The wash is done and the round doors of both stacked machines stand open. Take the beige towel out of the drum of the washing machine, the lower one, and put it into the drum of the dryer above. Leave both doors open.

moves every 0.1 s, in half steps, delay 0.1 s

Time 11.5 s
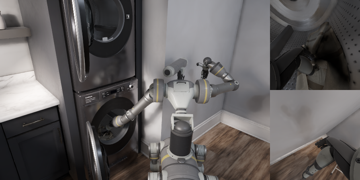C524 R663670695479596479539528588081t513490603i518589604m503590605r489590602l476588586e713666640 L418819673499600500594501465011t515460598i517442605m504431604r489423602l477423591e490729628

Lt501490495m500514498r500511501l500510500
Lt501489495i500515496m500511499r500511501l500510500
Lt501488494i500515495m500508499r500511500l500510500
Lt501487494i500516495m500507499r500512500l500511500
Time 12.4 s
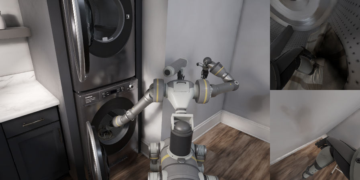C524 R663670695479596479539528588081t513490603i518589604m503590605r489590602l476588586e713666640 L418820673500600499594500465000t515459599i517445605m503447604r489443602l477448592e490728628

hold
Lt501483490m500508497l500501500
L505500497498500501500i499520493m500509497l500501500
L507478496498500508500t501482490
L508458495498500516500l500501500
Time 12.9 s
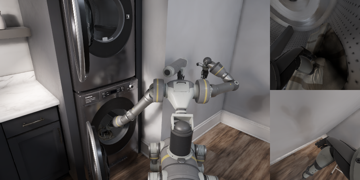C524 R663670695479596479539528588081t513490603i518589604m503590605r489590602l476588586e713666640 L419818673497600499594502465000t516459600i519445606m503447605r490445601l477449592e492731623

L505436492500500522500t501481489i498520492m501509496r500503500l500502500
L498414489502502529500i497521492m501510496e521514415
L495398482505502537500r500502500e523510414
L496392476508504538500r500503500e529508417
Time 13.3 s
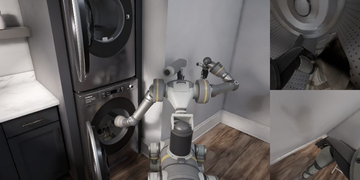C524 R662670695479596479539528588081t513490603i518589604m503590605r489590602l476588586e713666641 L418803672479598499591519464000t516458599i517445606m503447605r490447601l477451592e495734610

L499396469511506536500t502481489e533506422
L503408465512508533500i501522491e533502426
L507418460511508531500r500503499l500501500
L512426456508510528500
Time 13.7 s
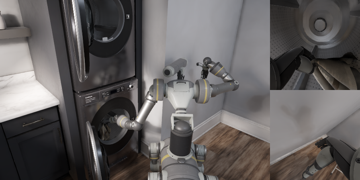C524 R663670695479596479539528588081t513490603i518589604m503590605r489590602l476588586e713666640 L418779664452587509580547463000t516457599i518444606m503447606r490450601l477451592e504735589

L520434454503510527500m501511495
L528442448498508527500
L536450446491506527500r500501500
L542456444483504525500i498523491
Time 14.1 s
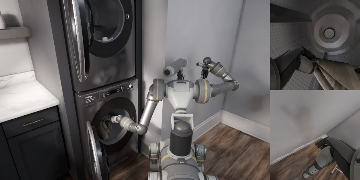C524 R663670695479596479539528588081t513490603i518589604m503590605r489590602l476588586e713666640 L423767654439578513568560458000t516457599i518444606m504447606r490452600l477452592e512734578

L549462447478502521500e537478440
L557470451472500516500r500501500e515460431
L565478453470498510500e493444426
L567486452472498504500t502482489e477430427
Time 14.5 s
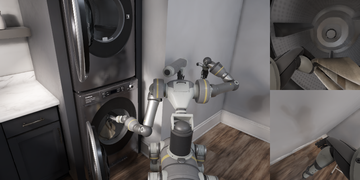C524 R663670695479596479539528588081t513490603i518589604m503590605r489590602l476588586e713666640 L434758643428569500559561446000t515457599i514444606m503448606r490453600l477452592e520729565

L568490451473498498500r500501500e467422433
L573490451475498495500e466420441
L576490448480500494500e486430452
L577488446482500495500r500501500e498432453
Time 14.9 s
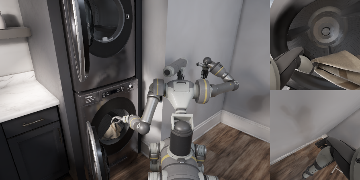C524 R663670695479596479539528588081t513490603i518589604m503590605r489590602l476588586e713666640 L450756631429569486560548436000t515457599i514444606m503448605r490454600l477452592e514713550

L575486442488500496500e502430456
L569486441492500498500e501430464
L561488444r500501500e498432468
L553486449e504438473
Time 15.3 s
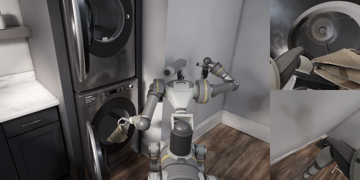C524 R663670695479596479539528588081t513490603i518589604m503590605r489590602l476588586e713666641 L466753618430569480561541432000t515457599i514444606m503448605r490455600l477452592e514698541

R499498498501500502500 L536488460501500502500e500452481
L517496482r500501500
hold
L499500498500500500500
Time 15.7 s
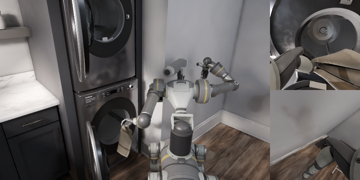C524 R662670695478595480539528588081t513490603i518589604m503590605r489590602l476588586e713666640 L472751612430569481560542432000t515457599i514444606m503448605r490456601l477452592e514688537

Lr500501500
hold
hold
Li503524491r500501500
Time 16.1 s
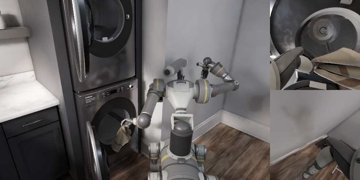C524 R662670695478595479539528588081t513490603i518589604m503590605r489590602l476588586e713666640 L472751612430569481560542432000t515457599i514444606m503448605r490457601l477452592e514688537

hold
Ll500501500
Lt499480488r500501500
Lm500510496
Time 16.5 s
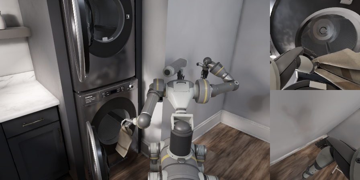C524 R662670695478595479539528588081t513490603i518589604m503590605r489590602l476588586e713666640 L472751612430569481560542432000t518458600i524447606m504449605r490458601l477452592e514688537

hold
Lr500501500
hold
Lm500510495l500501500
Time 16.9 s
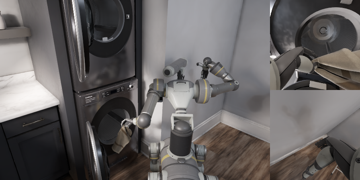C524 R662670695478595479539528588081t513490603i518589604m503590605r489590602l476588586e713666640 L472751612430569481560542432000t518458600i524447606m503449605r490459601l477453592e514688537

hold
Lr500499500
hold
hold
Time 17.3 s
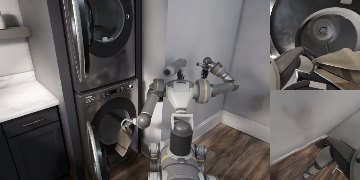C524 R662670695478595479539528588081t513490603i518589604m503590605r489590602l476588586e713666640 L472751612430569481560542432000t518458600i525447606m503450605r490459601l477454592e514688537

Lr500501500
hold
hold
hold
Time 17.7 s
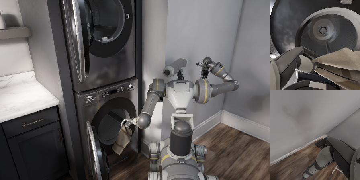C524 R662670695478595479539528588081t513490603i518589604m503590605r489590602l476588586e713666640 L472751612430569481560542432000t518458600i525447606m503450605r490459601l477454592e514688537

Lr500499500
R500498500
R502492499 L501496502e512504497
R501484497e497492499 L501488502r500501500e527504490
